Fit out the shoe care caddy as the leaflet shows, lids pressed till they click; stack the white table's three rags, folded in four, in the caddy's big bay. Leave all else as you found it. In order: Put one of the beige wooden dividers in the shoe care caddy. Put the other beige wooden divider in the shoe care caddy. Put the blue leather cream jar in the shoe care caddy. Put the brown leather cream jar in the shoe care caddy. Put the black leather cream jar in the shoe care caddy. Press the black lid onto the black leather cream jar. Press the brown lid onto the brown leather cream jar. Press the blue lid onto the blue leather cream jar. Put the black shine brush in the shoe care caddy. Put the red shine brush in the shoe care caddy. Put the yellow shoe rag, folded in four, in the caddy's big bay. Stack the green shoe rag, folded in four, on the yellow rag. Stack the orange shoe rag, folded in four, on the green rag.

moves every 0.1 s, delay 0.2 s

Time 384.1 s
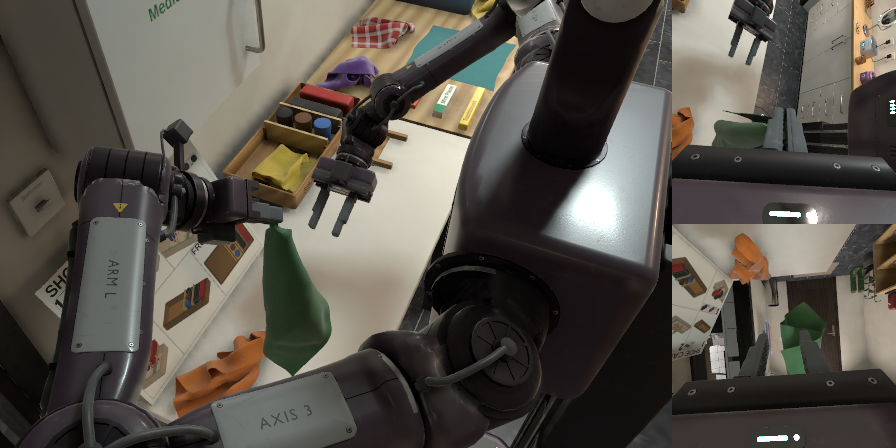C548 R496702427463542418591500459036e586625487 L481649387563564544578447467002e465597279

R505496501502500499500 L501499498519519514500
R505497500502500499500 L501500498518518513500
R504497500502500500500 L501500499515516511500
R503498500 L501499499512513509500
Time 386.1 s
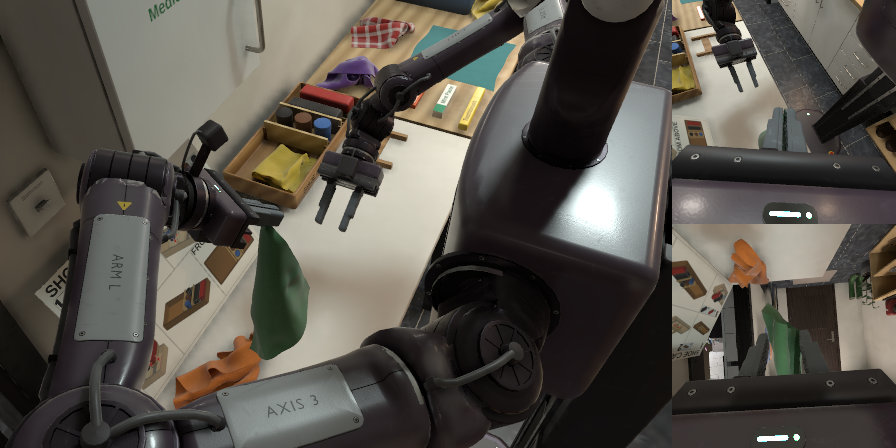C548 R499700428464546419591500459036e590623487 L481649387562564544560497420002e466593279

hold
hold
hold
hold
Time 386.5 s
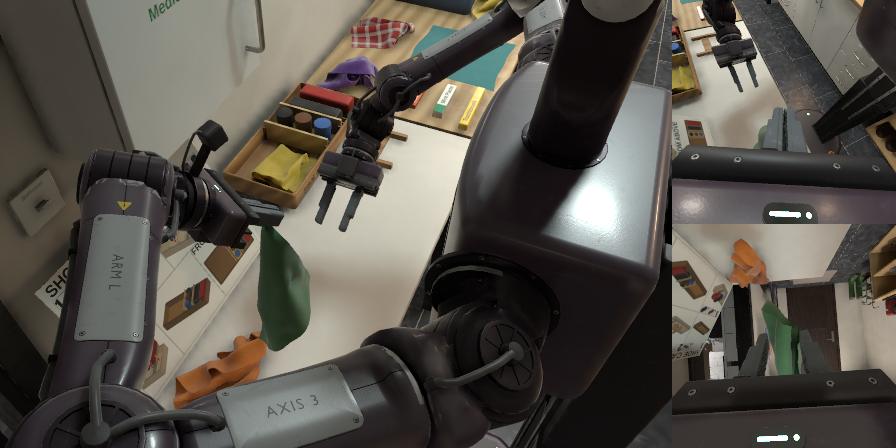C548 R499700428464546419591500459036e590623487 L481649387562564544560497420002e466593279

hold
hold
hold
hold
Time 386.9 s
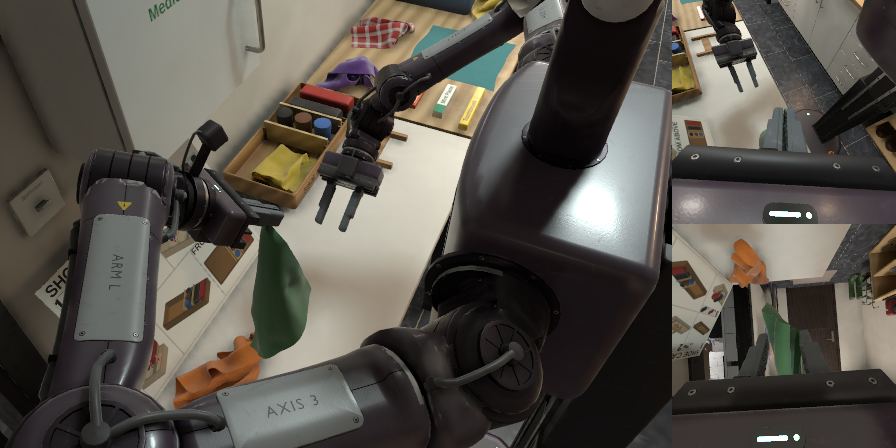C548 R499700428464546419591500459036e590623487 L481649387562564544560497420002e466593279

hold
hold
hold
hold
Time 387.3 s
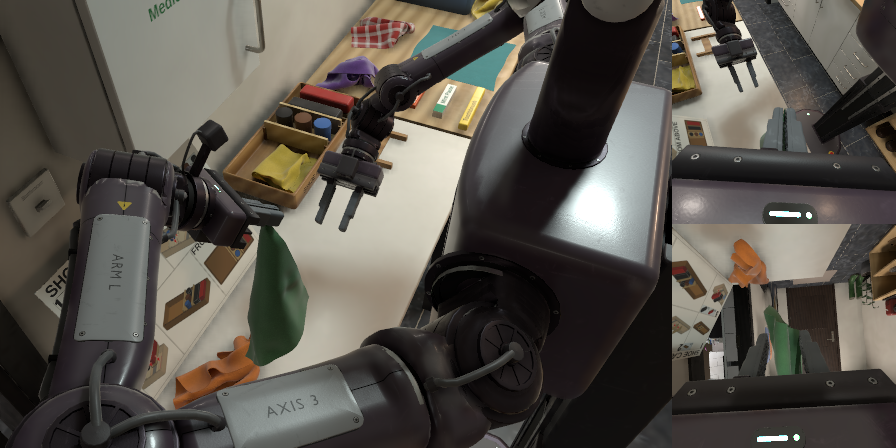C548 R499700428464546419591500459036e590623487 L481649387562564544560497420002e466593279

hold
hold
hold
hold
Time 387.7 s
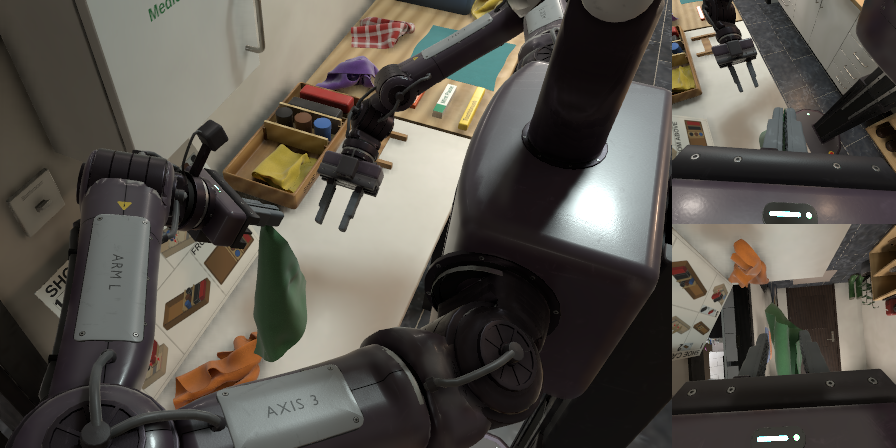C548 R499700428464546419591500459036e590623487 L481649387562564544560497420002e466593279

hold
hold
hold
hold
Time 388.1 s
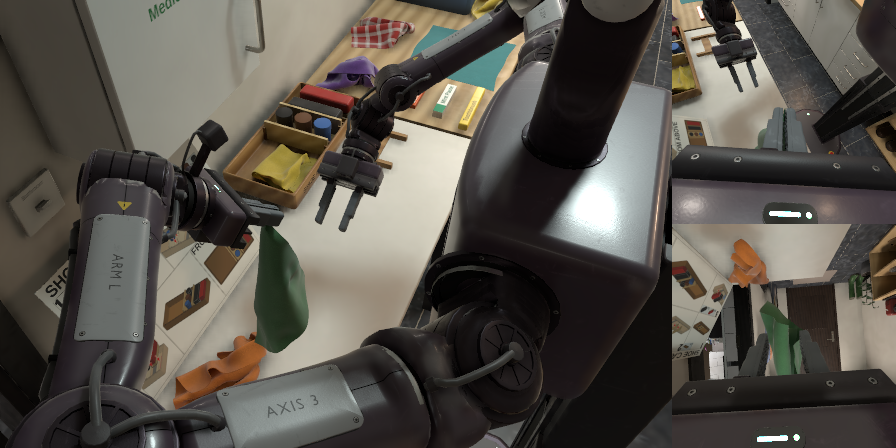C548 R499700428464546419591500459036e590623487 L481649387562564544560497420002e466593279

hold
hold
hold
hold
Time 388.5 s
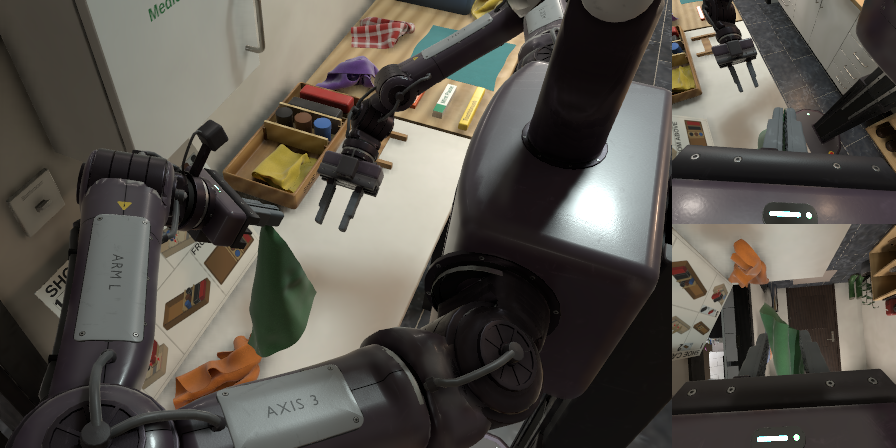C548 R499700428464546419591500459036e590623487 L481649387562564544560497420002e466593279

hold
hold
hold
hold
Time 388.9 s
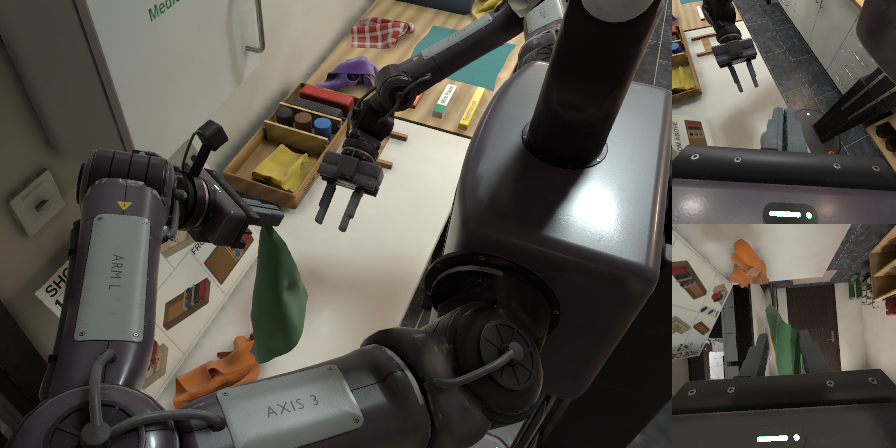C548 R499700428464546419591500459036e590623487 L481649387562564544560497420002e466593279

hold
hold
hold
hold
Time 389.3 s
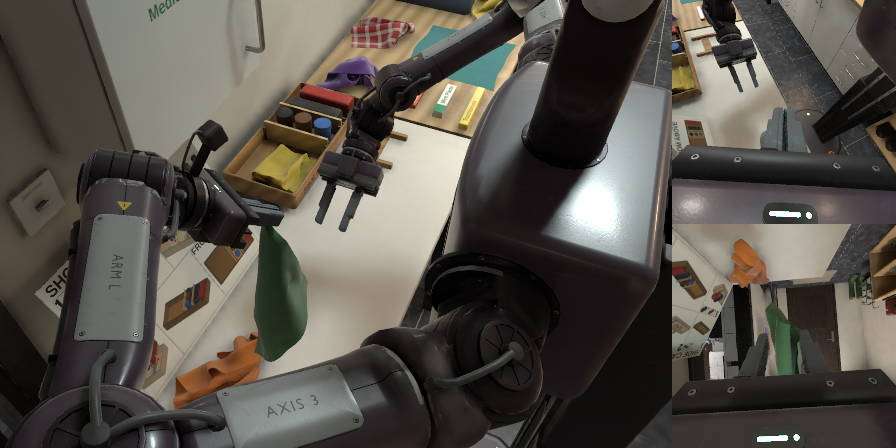C548 R499700428464546419591500459036e590623487 L481649387562564544560497420002e466593279

hold
hold
hold
hold
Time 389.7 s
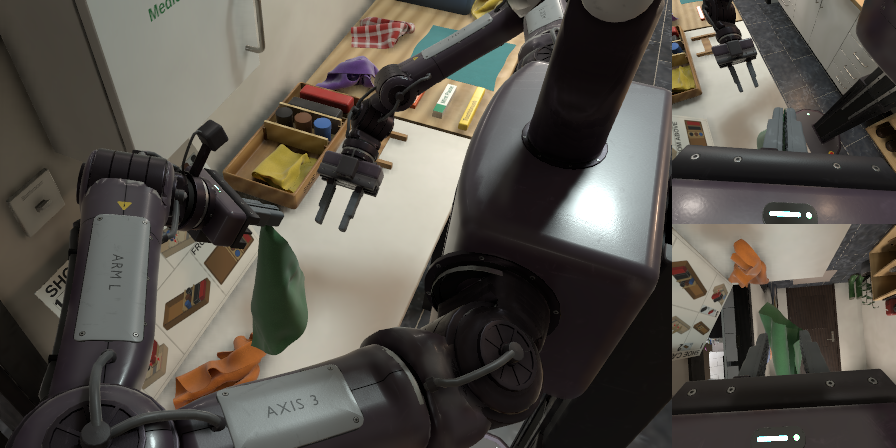C548 R499700428464546419591500459036e590623487 L481649387562564544560497420002e466593279

hold
hold
hold
hold
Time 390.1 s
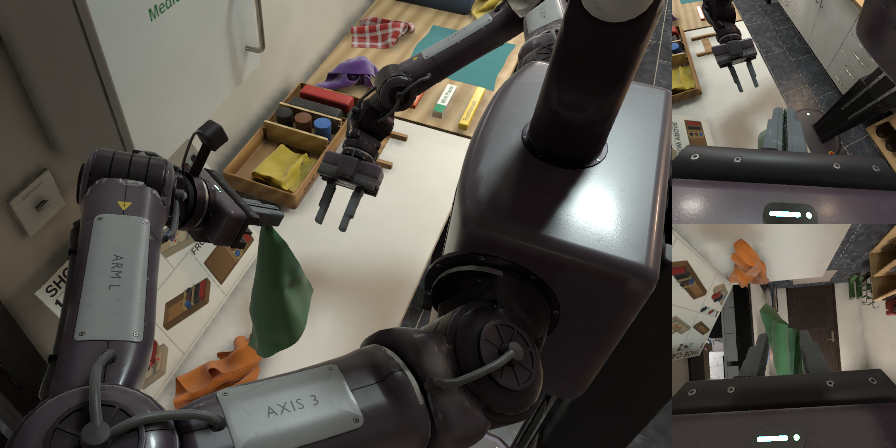C548 R499700428464546419591500459036e590623487 L481649387562564544560497420002e466593279

hold
hold
hold
hold
